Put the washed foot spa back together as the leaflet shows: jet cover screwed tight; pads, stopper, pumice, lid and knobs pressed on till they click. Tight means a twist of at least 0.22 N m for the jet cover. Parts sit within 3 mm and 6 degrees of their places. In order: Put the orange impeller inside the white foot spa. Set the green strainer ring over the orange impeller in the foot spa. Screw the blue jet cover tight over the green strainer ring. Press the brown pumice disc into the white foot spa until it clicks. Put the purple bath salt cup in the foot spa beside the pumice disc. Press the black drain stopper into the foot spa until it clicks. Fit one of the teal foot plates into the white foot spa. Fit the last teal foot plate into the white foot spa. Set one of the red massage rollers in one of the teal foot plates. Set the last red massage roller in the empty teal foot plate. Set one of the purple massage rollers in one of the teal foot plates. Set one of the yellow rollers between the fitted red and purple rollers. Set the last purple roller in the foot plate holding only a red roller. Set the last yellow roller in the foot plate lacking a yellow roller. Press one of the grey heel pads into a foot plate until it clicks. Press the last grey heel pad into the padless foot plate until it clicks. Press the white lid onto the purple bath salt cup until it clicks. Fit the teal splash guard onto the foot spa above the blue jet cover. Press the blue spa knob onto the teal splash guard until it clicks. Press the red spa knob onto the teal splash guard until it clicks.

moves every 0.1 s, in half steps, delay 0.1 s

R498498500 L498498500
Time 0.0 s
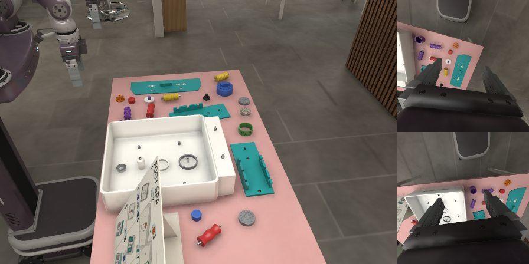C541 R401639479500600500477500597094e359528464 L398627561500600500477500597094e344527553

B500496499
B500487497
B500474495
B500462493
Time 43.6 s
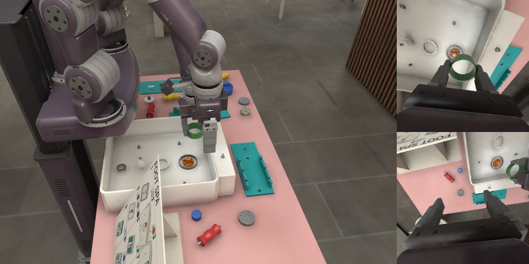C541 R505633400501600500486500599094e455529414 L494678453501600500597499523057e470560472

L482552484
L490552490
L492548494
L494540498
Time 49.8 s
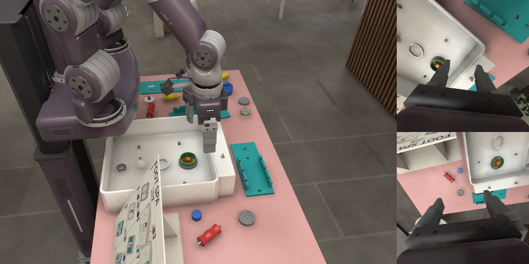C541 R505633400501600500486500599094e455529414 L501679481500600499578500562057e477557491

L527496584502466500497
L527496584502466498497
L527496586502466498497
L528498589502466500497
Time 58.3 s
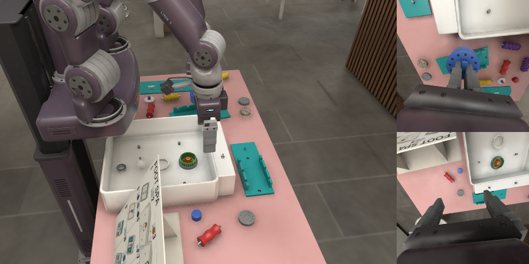C541 R505633400501600500486500599094e455529414 L499670502500600501400500507013e472548505

L473508426498470500500
L475512422498472502500
L483514416498474500500
L491516414498476500500
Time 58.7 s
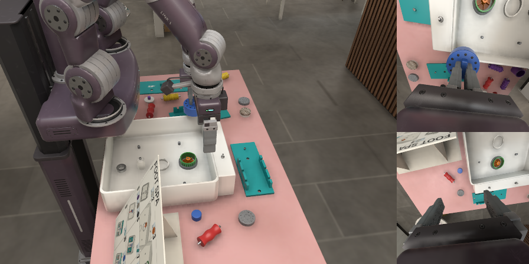C541 R505632400501600500486500599094e455529414 L494672488500600501401500487013e471549496

L489518414498476500500
L487518414498476500500
L487516416498476500500
L487516418498476500500
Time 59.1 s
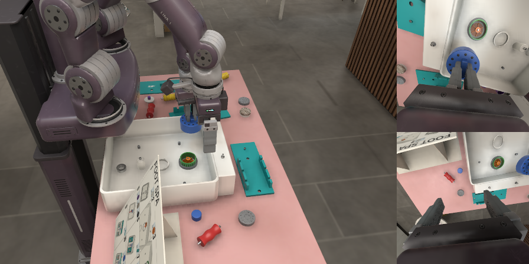C541 R505633400501600500486500599094e455529414 L492677466500600501406500466013e469555479

L489520430498482500500
L495526448498486500500
L497532464498490500500
L498536478
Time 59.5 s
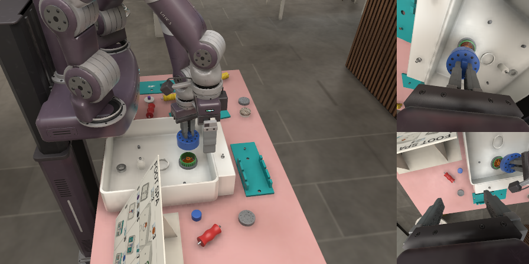C541 R505633400501600500486500599094e455529414 L490681453499600501411500455013e469560472

L500538486
L500538490498500498500
L500534494
L498528498
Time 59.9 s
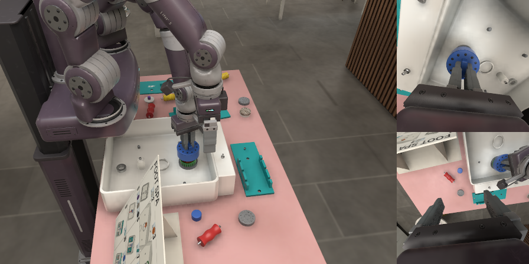C541 R505633400501600500486500599094e455529414 L490690449499600501412500453013e471568468

L498522500
L500518500
L498512500
L496506502
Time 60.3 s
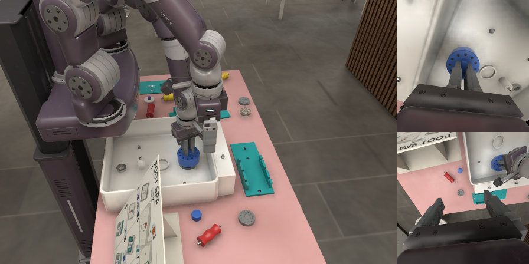C541 R505633400501600500486500599094e455529414 L491696449500600500412500453013e472574466

hold
hold
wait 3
L500498504
hold
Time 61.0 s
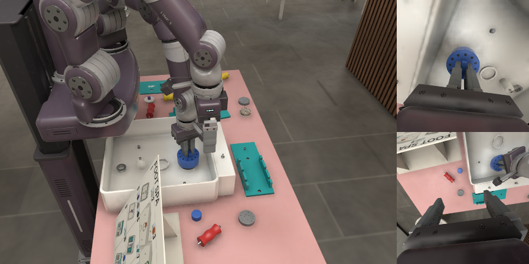C541 R505633400501600500486500599094e455529414 L490696449500600500412500453013e472574466

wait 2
L496500502
L496500504
L496502504
hold
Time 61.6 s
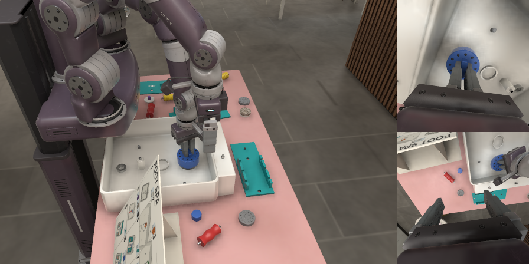C541 R505633400501600500486500599094e455529414 L490697449500600500412500453013e472574466

L498500504500498500500
L498500504
L496502502
L496502502
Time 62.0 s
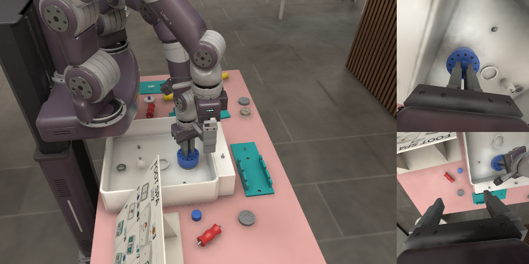C541 R505633400501600500486500599094e455529414 L490697450500600500412500453013e472575466

hold
L498500502
L498502502
L498498502
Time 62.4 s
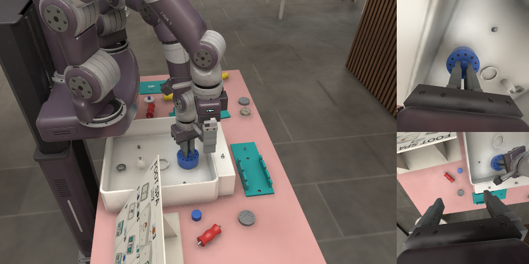C541 R505633400501600500486500599094e455529414 L490698450500600500412500453013e472575466

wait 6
L496500502
hold
L496502502
L496502502500502500500
L498502502500514500500
L498502502500528500500
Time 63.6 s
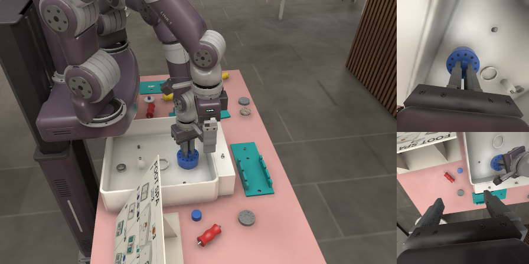C541 R505633400501600500486500599094e455529414 L490698450500600500411500454013e472575466

L498502502500532500500
L498502502500534500500
L498502502500534500500
L498502502500534500500
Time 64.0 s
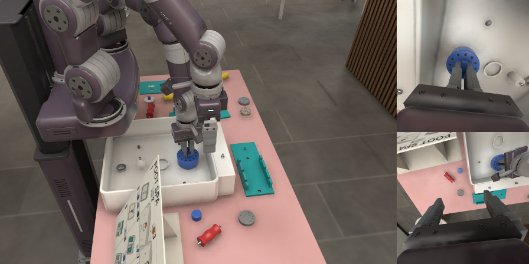C541 R505633400501600500486500599094e455529414 L490698450500600500403500474013e473575466

L498502502500534500500
L498502502500534500500
L498502502500534500500
L498500500500534500500
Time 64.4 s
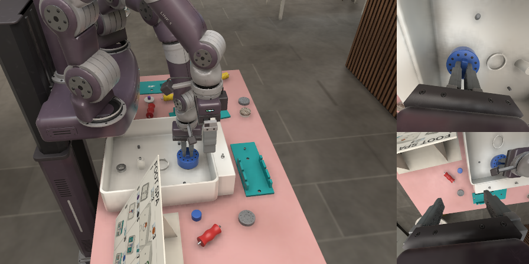C541 R505633400501600500486500599094e455529414 L490698450500600500400500503013e473575466

L496500500500534500500
L496502500500534500500
L496502500500532500500
L496502500500532500500
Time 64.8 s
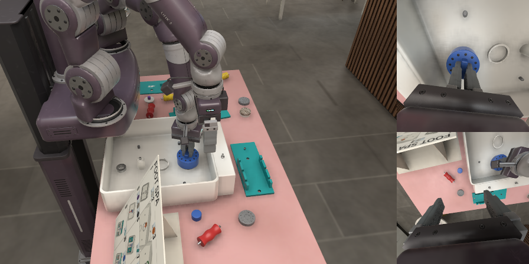C541 R505633400501600500486500599094e455529414 L490698450500600500404500528013e473575466

L496502500500534500500
L496500500500534500500
L496502500500534500500
L498502500500534502500
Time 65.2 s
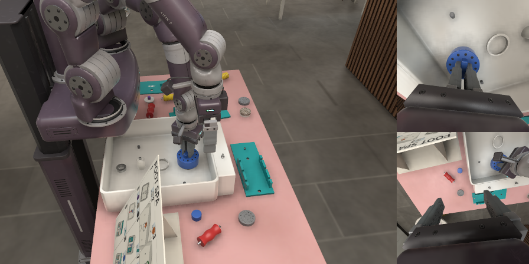C541 R505633400501600500486500599094e455529414 L490698450500600500414500551013e473575466

L498502500500534502500
L496500500500534500500
L496502500500534500500
L496502500500534500500
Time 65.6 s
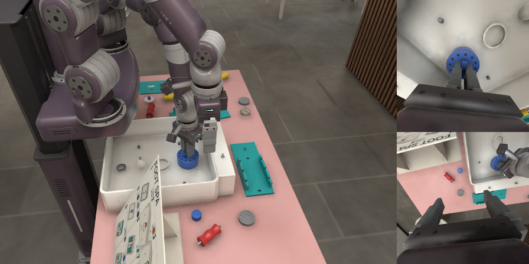C541 R505633400501600500486500599094e455529414 L490698450500600501430500571013e473575466

L496502500500534500500
L496502500500534500500
L496500500500534500500
L496502500500534500500
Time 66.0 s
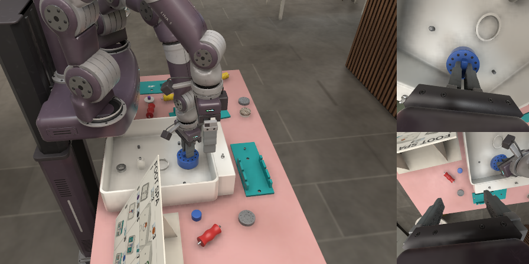C541 R505633400501600500486500599094e455529414 L490698450500600501450500587013e473575466

L496502500500534500500
L496502500500534500500
L496502500500534500500
L496502500500530500500
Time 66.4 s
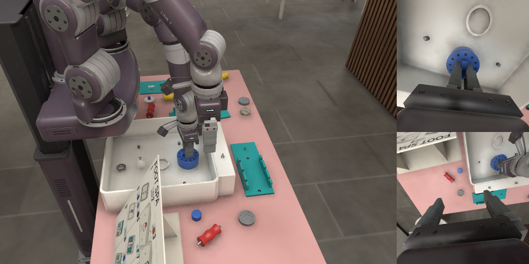C541 R505633400501600500486500599094e455529414 L491698450500600500474500597013e473575466

L494502500500518500500
L494502500500508500500
hold
hold
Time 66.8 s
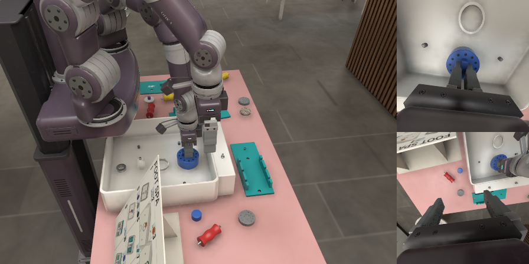C541 R505633400501600500486500599094e455529414 L491698450500600500486500599013e473575466

L494502500500502500500
L496502500500514500500
L496502500500526500500
L496502500500530500500
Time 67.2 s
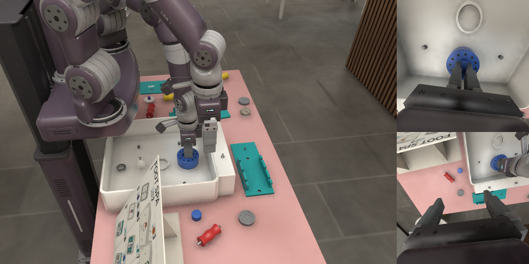C541 R505633400501600500486500599094e455529414 L491698450500600500496500600013e473575466

L496502500500532500500
L496502502500532500500
L496502502500532500500
L496502502500532500500
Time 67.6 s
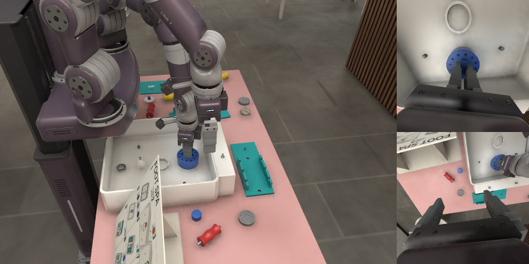C541 R505633400501600500486500599094e455529414 L491698449501600500520500598013e473575466

L496502502500532500500
L496502502500534500500
L496502502500532500500
L496502502500532500500
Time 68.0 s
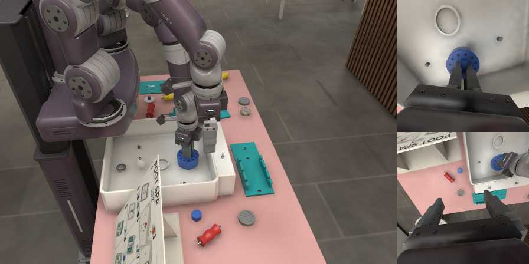C541 R505633400501600500486500599094e455529414 L491698449501600500543500590013e473575466

L496502502500532500500
L496502502500532500500
L496502502500532500500
L496502502500532500500
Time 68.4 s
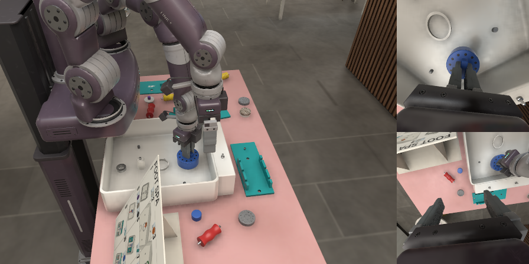C541 R505633400501600500486500599094e455529414 L491698449501600500561500579013e473575466

L496502502500532500500
L496502502500534500500
L496502502500532500500
L496502502500532500500
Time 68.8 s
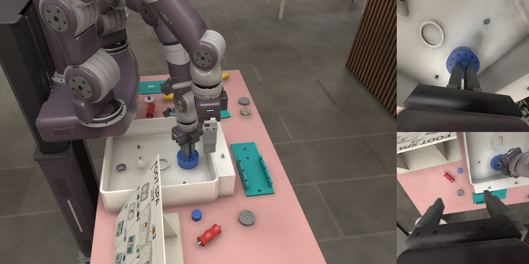C541 R505633400501600500486500599094e455529414 L491698449501600500580500560013e473575466

L496502502500532500500
L496502502500532500500
L496502502500532500500
L496502502500532500500
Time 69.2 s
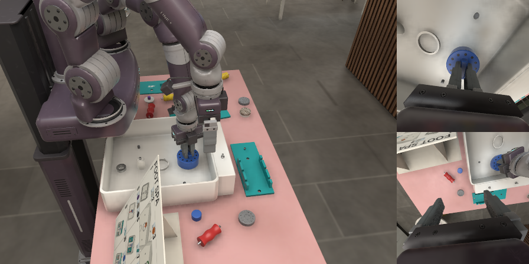C541 R505633400501600500486500599094e455529414 L490698449501600500591500542013e473575466

L496502502500534500500
L496502502500532500500
L496502502500532500500
L496502502500532500500
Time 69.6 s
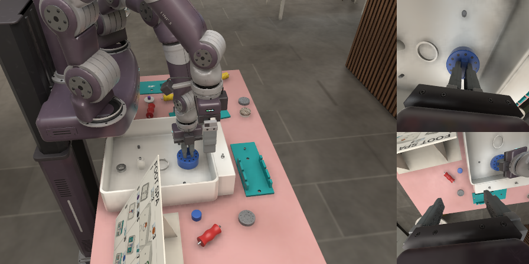C541 R505633400501600500486500599094e455529414 L490698449500600500599500515013e473576466

L496502502500532500500
L496502504500532500500
L496502504500532500500
L496502504500532500500
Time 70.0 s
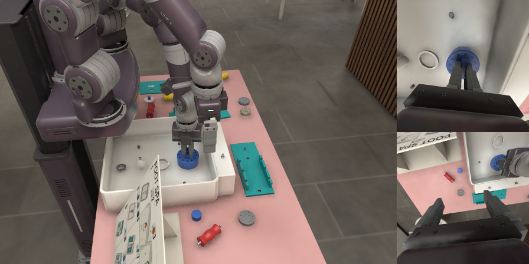C541 R505633400501600500486500599094e455529414 L490698449500600500600500494013e473576466

L496502504500532500500
L496502504500532500500
L496502504500532500500
L496502504500532500500
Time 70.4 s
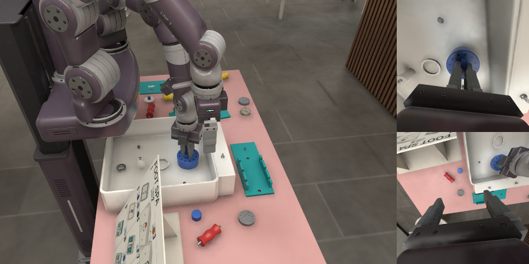C541 R505633400501600500486500599094e455529414 L490698449500600499594500467013e473576466

L496502504500530500500
L496502504500520500500
hold
hold
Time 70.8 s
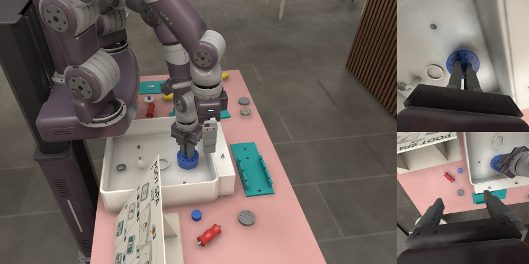C541 R505633400501600500486500599094e455529414 L490698449500600499589500454013e473576466

hold
L496502504500508500500
L496502504500516500500
L496504502500518500500
L496502502500518500500
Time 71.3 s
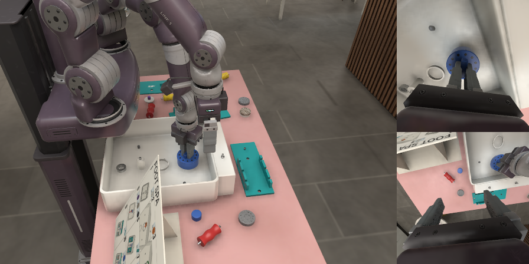C541 R505633400501600500486500599094e455529414 L490698449500600499585500447013e473576466

L496502502500518500500
L496502502500518500500
L496502502500520500500
L496502502500520500500
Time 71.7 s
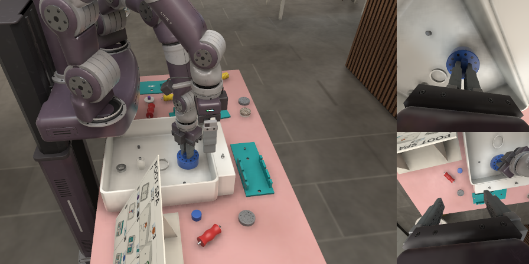C541 R505633400501600500486500599094e455529414 L490698449500600499577500436013e473576466

L496502502500518500500
L496502502500518500500
L496502502500518500500
L496502502500518500500
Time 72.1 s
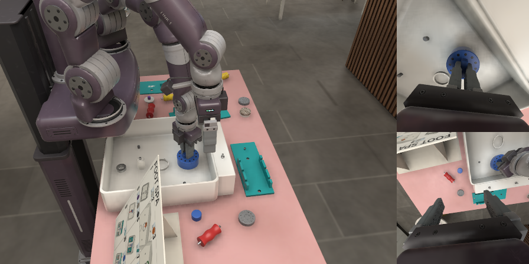C541 R505633400501600500486500599094e455529414 L490699449500600499567500426013e473576466

L498502502500518500500
L498502502500520500500
L498502502500520500500
L498502502500518500500
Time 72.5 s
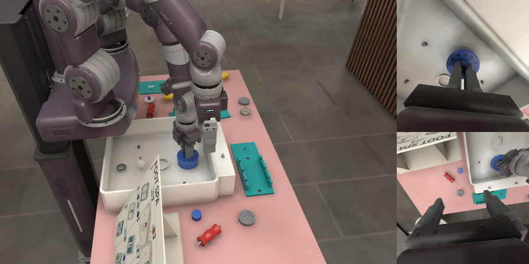C541 R505633400501600500486500599094e455529414 L490699449500600499556500417013e473576466

L498502502500518500500
L498502502500518500500
L498502502500518500500
L498502502500520500500
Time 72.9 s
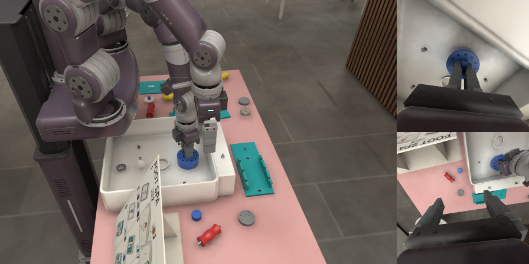C541 R505633400501600500486500599094e455529414 L490699449500600500544500410013e473576466

L498502502500520500500
L498502502500518500500
L498502502500518500500
L498502502500518500500
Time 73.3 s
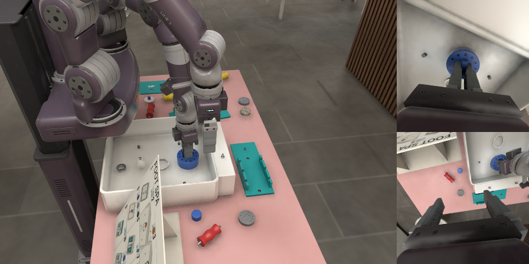C541 R505633400501600500486500599094e455529414 L490699449500600500531500405013e473576466

L498502502500518500500
L498502502500520500500
L498502502500520500500
L498502502500518500500
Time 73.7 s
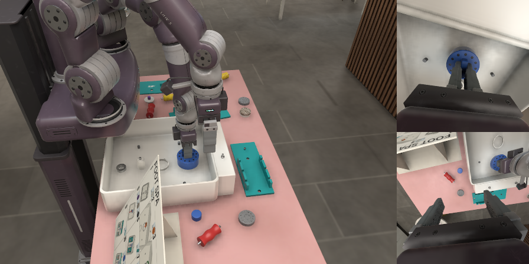C541 R505633400501600500486500599094e455529414 L490699449500600500517500402013e473576466

L498502502500518500500
L498502502500518500500
L498502502500520500500
L498500502500520500500
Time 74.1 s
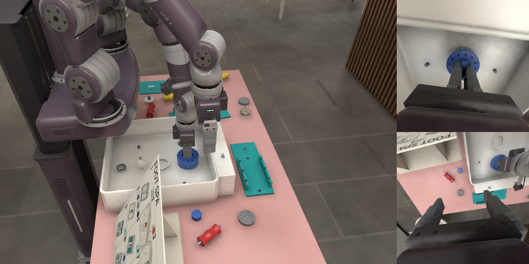C541 R505633400501600500486500599094e455529414 L490699449500600500506500400013e473576466

L498502502500518500500
L498502502500518500500
L498502502500518500500
L498502502500518500500
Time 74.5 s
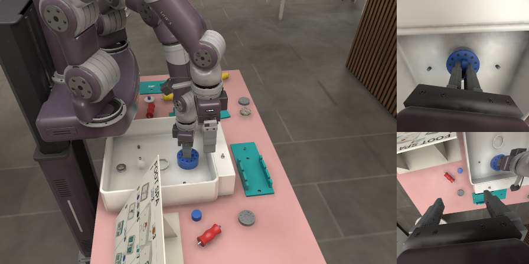C541 R505633400501600500486500599094e455529414 L490699449500600500490500401013e473576466

L498502502500518500500
L498500502500518500500
L498502502500518500500
L498502502500520500500
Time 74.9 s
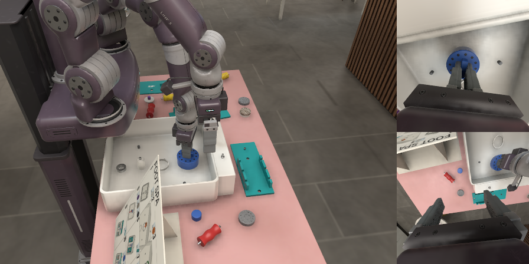C541 R505633400501600500486500599094e455529414 L490699449500600500478500402013e473576466

L498502502500520500500
L498500502500518500500
L498502502500518500500
L498502502500516500500
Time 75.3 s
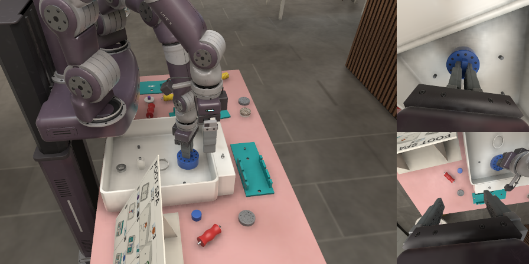C541 R505633400501600500486500599094e455529414 L490699449500600500464500407013e473576466

L498502502500510500500
hold
hold
hold
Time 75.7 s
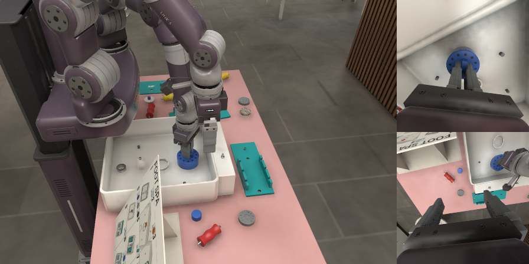C541 R505633400501600500486500599094e455529414 L490699449500600500457500410013e473576466

hold
L498498502500500500540
L498498502500500500540
L498498502500500500540
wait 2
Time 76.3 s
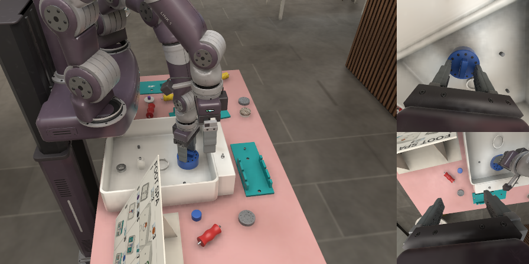C541 R505633400501600500486500599094e455529414 L490699450499600500457500410057e473576466

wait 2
L498494502
L500494500
hold
L500498500500490498500
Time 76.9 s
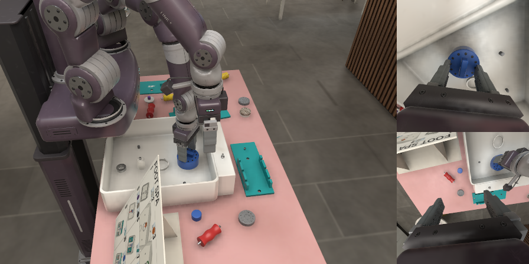C541 R505633400501600500486500599094e455529414 L490698449499600500457500410057e472575466

L498498500500472498500
L498498500500448500500
L498498502500426500500
L498498502500412500500
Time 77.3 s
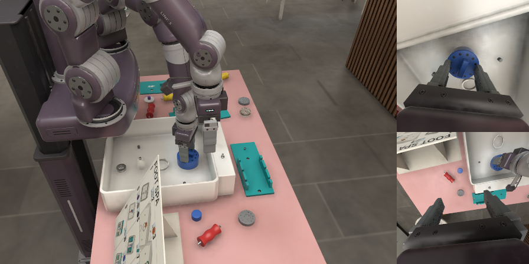C541 R505633400501600500486500599094e455529414 L490698449500600500486500401057e472575466

L498498502500406500500
L498500502500404500500
L498500502500402500500
L498498500500402500500
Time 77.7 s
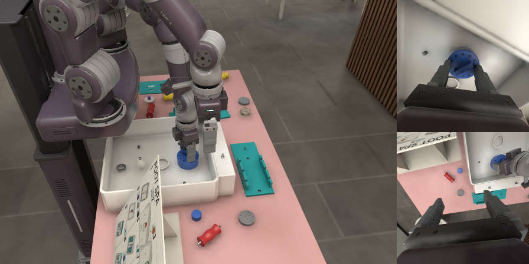C541 R505633400501600500486500599094e455529414 L490698449500600500555500417057e472575466

L498498500500400498500
L498498502500400498500
L498498502500402500500
L500498500500402500500
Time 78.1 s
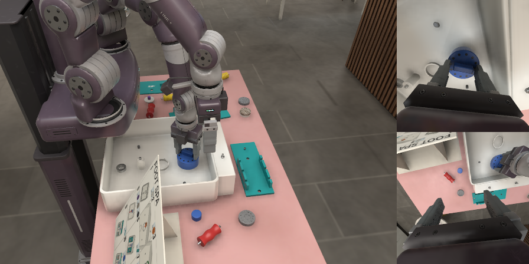C541 R505633400501600500486500599094e455529414 L490698449501600500598499479057e472575466

L500500502500400500500
L498500502500402500500
L498500502500408500500
L498498500498416500500
